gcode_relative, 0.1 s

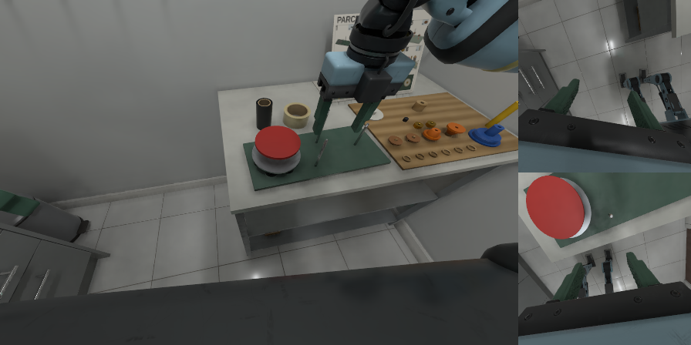R 463 -180 221, 0 0 -100, 0 -100 0, 70. L 339 329 241, 9 -4 -99, -38 -92 0, 80. Base. Head -5 54. Camera 205 -5 443, 58 -5 -81, -8 -100 0

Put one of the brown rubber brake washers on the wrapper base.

M100 (base) 2.9 -8.7 0.2
